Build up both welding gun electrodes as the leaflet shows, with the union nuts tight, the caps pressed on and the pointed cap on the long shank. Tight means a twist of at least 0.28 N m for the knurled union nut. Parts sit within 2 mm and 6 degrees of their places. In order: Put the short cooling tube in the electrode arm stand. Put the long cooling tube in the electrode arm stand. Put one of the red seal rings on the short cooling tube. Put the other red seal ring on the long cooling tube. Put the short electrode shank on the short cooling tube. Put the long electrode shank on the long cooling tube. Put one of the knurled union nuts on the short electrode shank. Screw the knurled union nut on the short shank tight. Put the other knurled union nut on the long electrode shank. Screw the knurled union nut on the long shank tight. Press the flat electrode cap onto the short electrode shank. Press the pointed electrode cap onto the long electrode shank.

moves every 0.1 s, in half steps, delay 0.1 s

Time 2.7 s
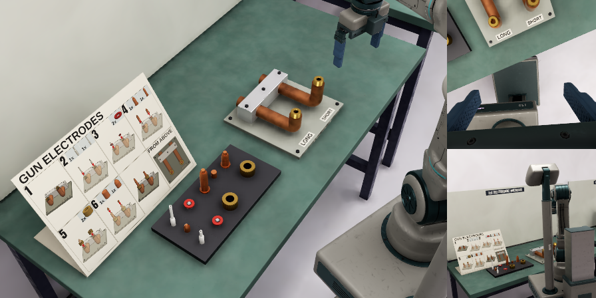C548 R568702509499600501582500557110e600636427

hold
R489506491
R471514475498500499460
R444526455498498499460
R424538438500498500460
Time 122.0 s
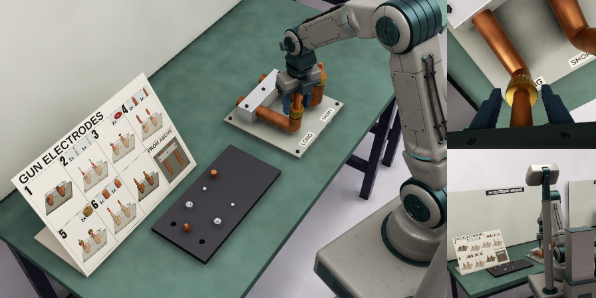C548 R537757522500600500580500560052e577646464

R500500500498388499500
R500500500498388499500
R500500500499390502500
R501500498499390502500
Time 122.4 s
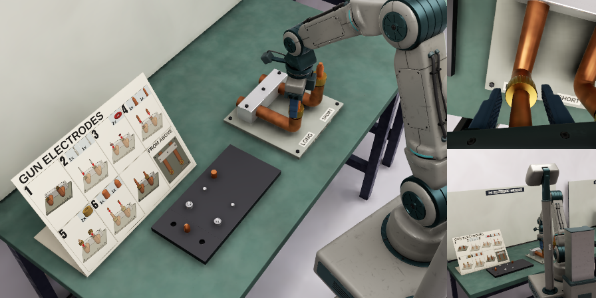C548 R537757522500600500522500598052e580647466

R501500498499388502500
R500500500500388500500
R500500500500388500500
R501500498499390502500
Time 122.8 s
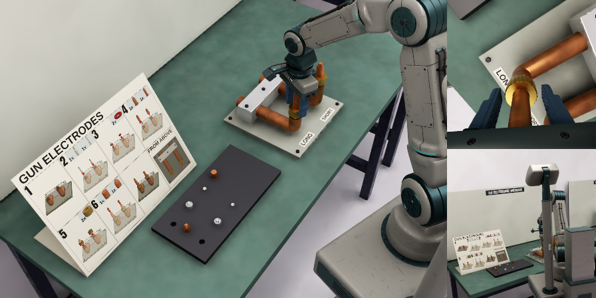C548 R537757522500600500445500584052e584647469

R503500500499390502500
R503500500499388502500
R500500500500388500500
R500500500500388500500
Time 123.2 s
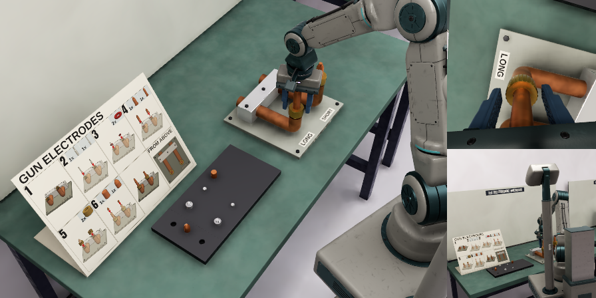C548 R538757521500600500400500509052e590648473

R501500498499396502500
R501500498499434502500
R500500500500474500500
hold
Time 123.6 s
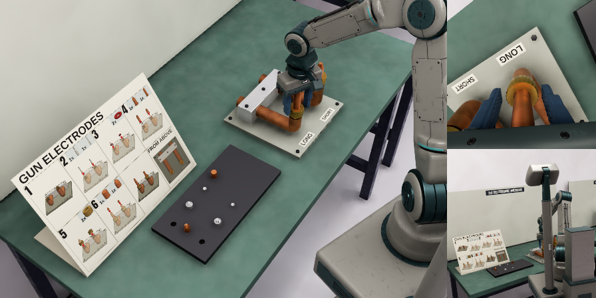C548 R538757521500600500412500453052e593649475

R500500500500500500460
R502500501500502500460
R500500500500502500460
R500500500500500500490
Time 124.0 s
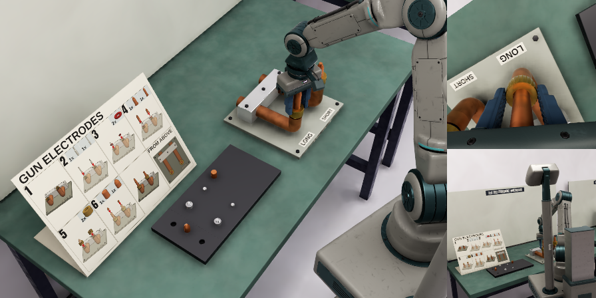C548 R538757521500600500413500452041e593649475

R500500500500500500490
R500500500500500500490
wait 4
R500500500500546500500
R500500500500592500500
R499500502501612498500
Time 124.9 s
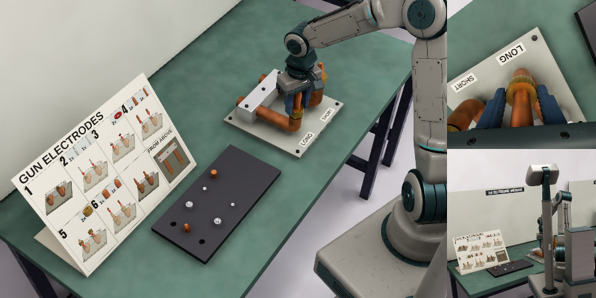C548 R538757521500600500408500461041e592648474

R499500502501614498500
R500500503501614498500
R500500503501614498500
R500500503501614498500
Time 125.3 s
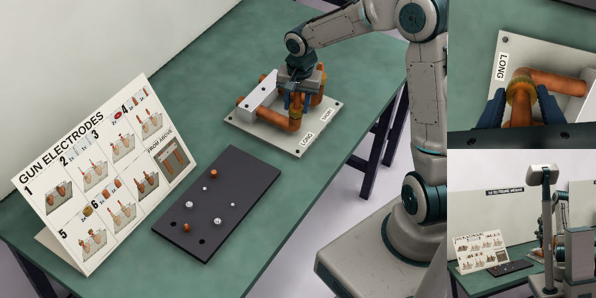C548 R537757521499600500413499549041e586647470

R500500503500614497500
R500500503500614497500
R500500503500614497500
R500500503500614497500
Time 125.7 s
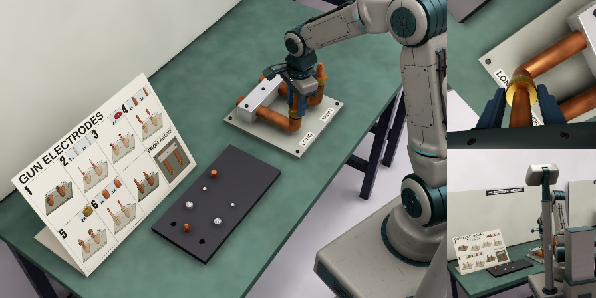C548 R537757521499600500477500597041e582647467

R500500503501614498500
R499500502501614498500
R500500500501614498500
R500500500501614498500
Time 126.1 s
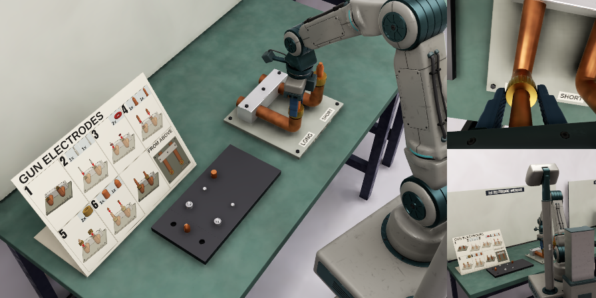C548 R537757522500600499555501584041e578646465

R500500500503614500500
R500500500503614497500
R500500500503614497500
R500500500503614497500
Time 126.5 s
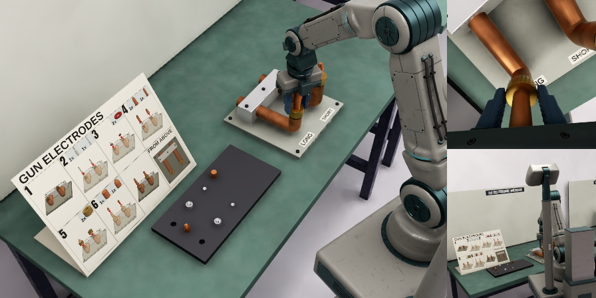C548 R537758522499600500599501517041e574646462

R500498500501614498500
R500498500501614498500
R499498502501614498500
R499498502501614498500
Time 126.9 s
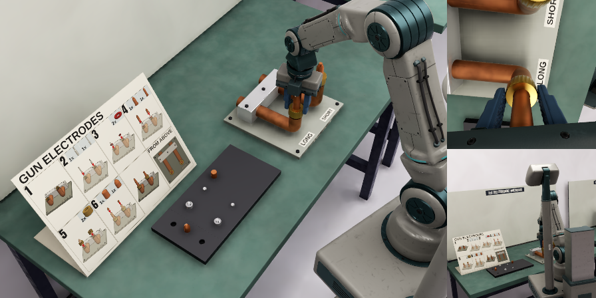C548 R538758522500600500580501440041e570647459

R499498502501614498500
R499498502500614500500
R499498502500612500500
R499498502503606500500
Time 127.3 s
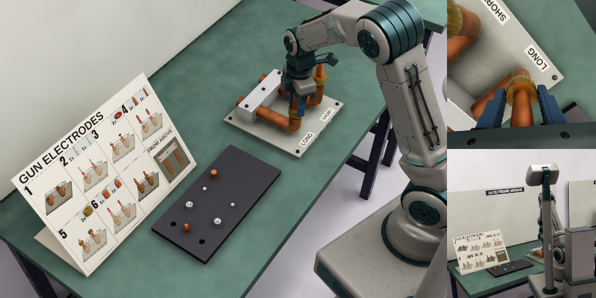C548 R538758522500600500521500402041e566647457

R497498503503596500500
R497498503503584500500
R497498503503572500500
R499498502503562500500
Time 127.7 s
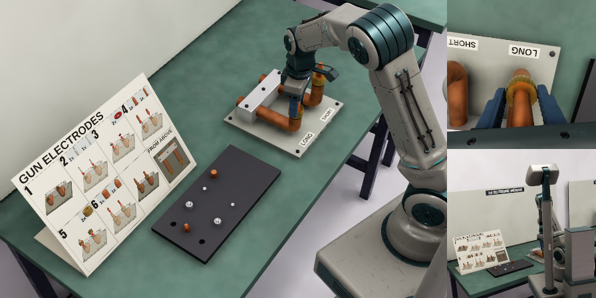C548 R537758522500600499448499414041e561649454

R502498501503548500500
R500498500500528500490
R501498498501512498490
R500498500501504498490
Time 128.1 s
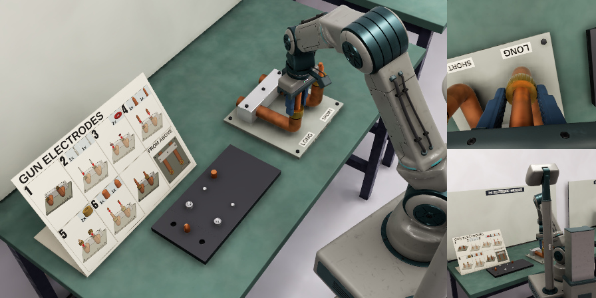C548 R537758522500600500427500431040e560649453

hold
hold
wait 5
R503496500500510500500
R503496500500520500500
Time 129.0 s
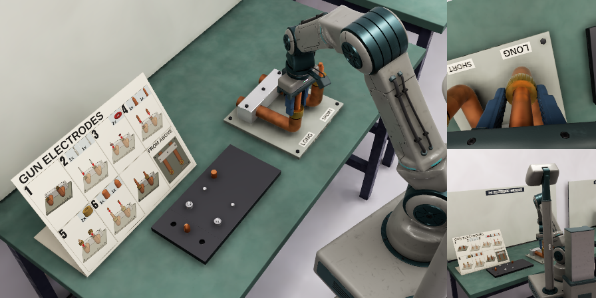C548 R537758522500600500427500432040e560649453

R503496500500526500500
R500498500500526500500
R500498500501518498500
hold
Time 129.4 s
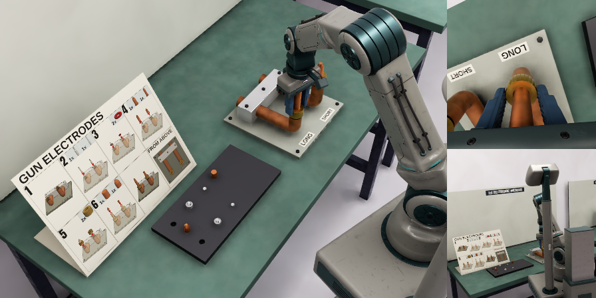C548 R537758522500600500418500443041e559650453

hold
R500496500500504500516
hold
R500494500
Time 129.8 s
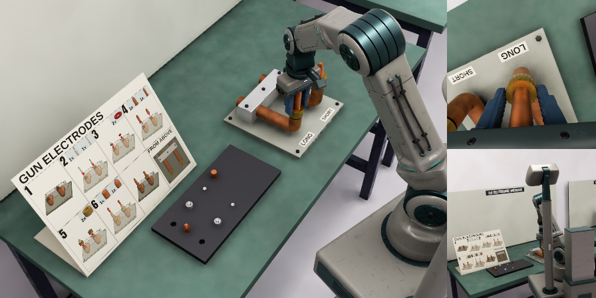C548 R537757522500600500417500444057e559649452

R500494500500498500500
R500476500500488500500
R500454500500472500500
R500422500500442500500
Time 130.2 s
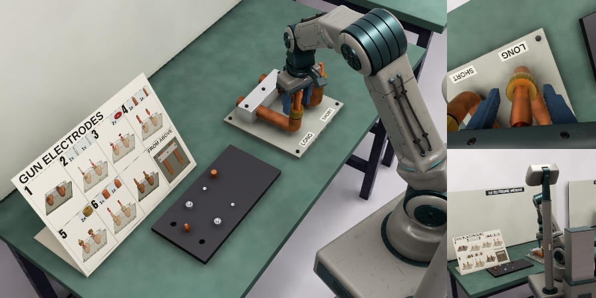C548 R537755522500600500418500442057e560649452

R498402499498414499500
R490404494498402499500
R477424483497398500500
R453460468497398500500
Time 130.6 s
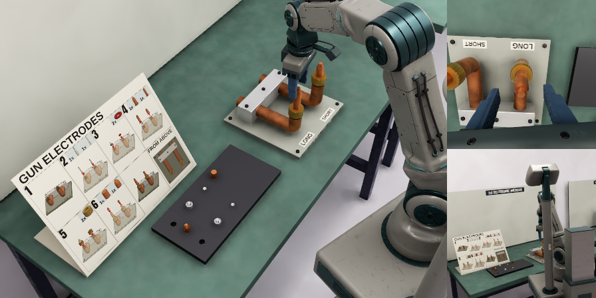C548 R537737521500600500460500409057e570643448

R435494453500398500476
R419526441500398500500
R412548436497398500500
R411562438497398500500
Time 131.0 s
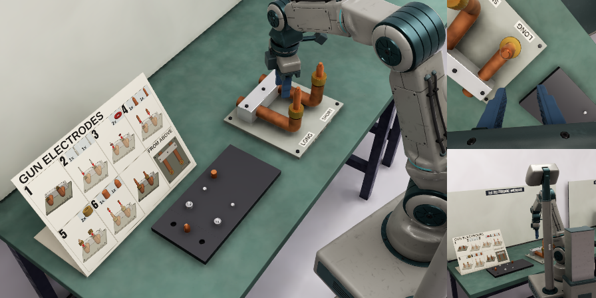C548 R524734512500600501532501405033e571642446

R414568438499398502500
R417568437500398500500
R418570439500398500500
R415570439497398500500
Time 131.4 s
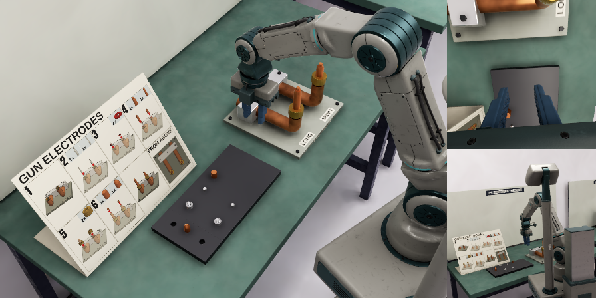C548 R506747500500600500587500451033e562646448

R417570440497398500500
R422570444499398502500
R429568451499402502500
R450558463499416502500
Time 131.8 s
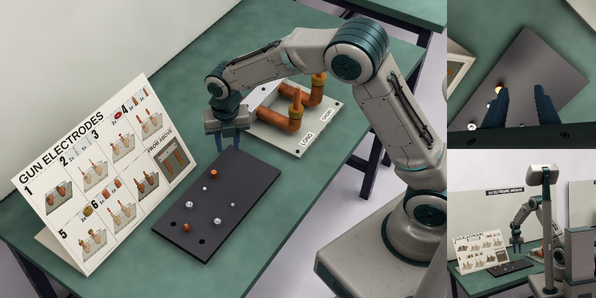C548 R488762488500600500597500522033e551654451

R470546477499434502500
R488526490499462502500
R497508497500486500500
hold
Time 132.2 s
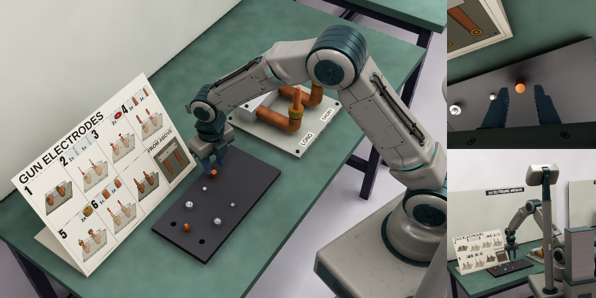C548 R481772482500600500576500566033e544660455

R500498500
R500502500
R500516500
R498530499
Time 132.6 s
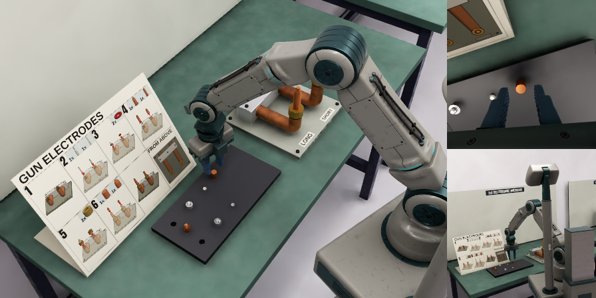C548 R481772482500600500576500565033e544660455

R498534499
R500528500
R502516501
hold
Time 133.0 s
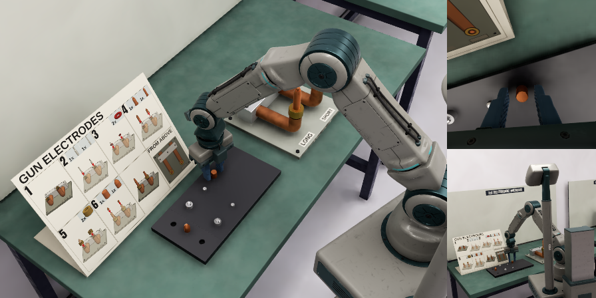C548 R481778482500600500576500565033e541663456

hold
R501500498500500500467
hold
hold
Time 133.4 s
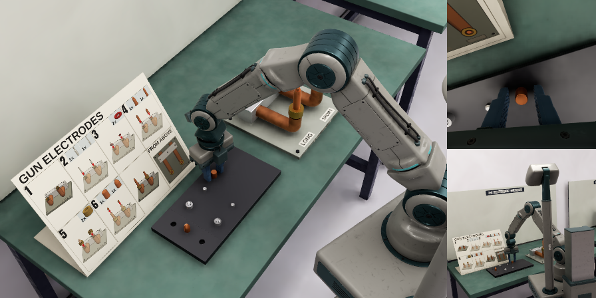C548 R481779482500600500576500565019e541663456

hold
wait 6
R502474501
R505444507
R520410520
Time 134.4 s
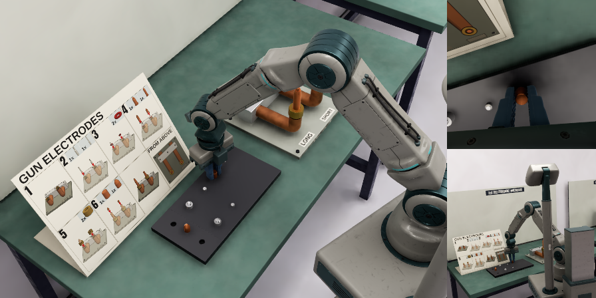C548 R481776482500600500576500565015e544660455

R538396535
R557396551
R570408562
R581420571
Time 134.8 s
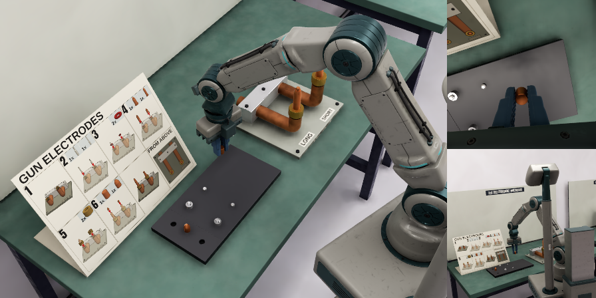C548 R488758488500600500576500565015e554653454

R586430578
R591440582
R594448584
R596454584
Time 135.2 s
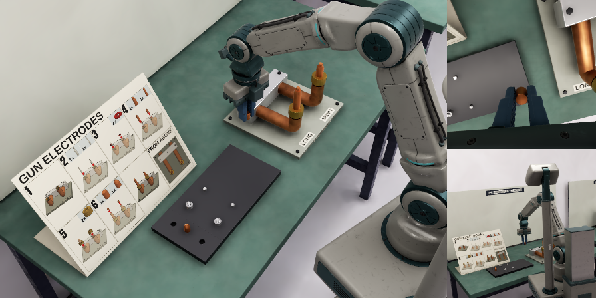C548 R506743504500600500576500565015e568646455

R596458584
R595460586500500500500
R595460586
R599462587
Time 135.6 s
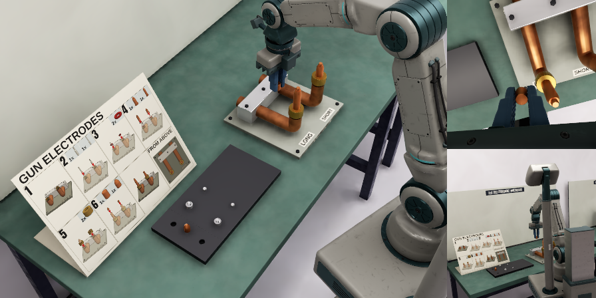C548 R528733523500600500575500566015e578644458

R598466586500500500500
R595484583
R584502577
R560524553
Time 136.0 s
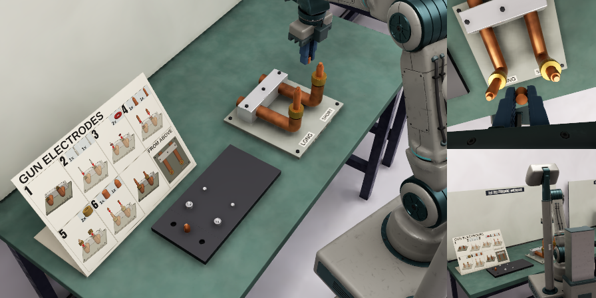C548 R549727540499600500575500566015e583645465

R532536527
R511530509
hold
R500500500
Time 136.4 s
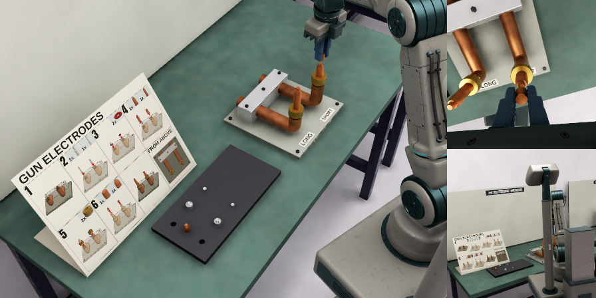C548 R555733546500600500575500566015e583647468

hold
hold
hold
R500506500
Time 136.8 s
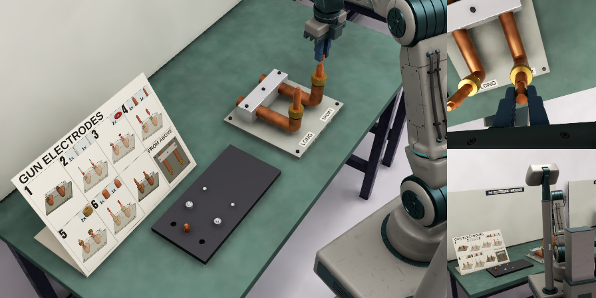C548 R555733546500600500575500566015e583647468

R498514499
R498520499
R501520498
R501520498
